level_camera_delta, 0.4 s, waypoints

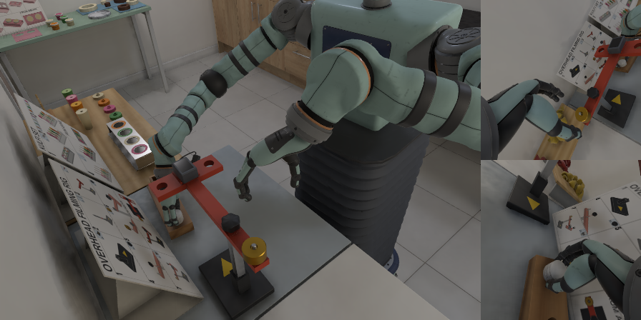R -245 708 619, 0 100 0, -8 0 -100, 33, tips 12 15 105, 20 61 106, 5 60 106. L 13 378 379, 0 100 0, 98 0 20, 64, tips 13 -1 104, 20 -78 106, 5 -78 105. Base. Camera 761, -6 64 76, 100 9 0

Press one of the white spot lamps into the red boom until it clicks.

R500495500500502500482t501515496i499491498m500490496 L500500500500500500501t500500500i500500500m500500500 B500501500
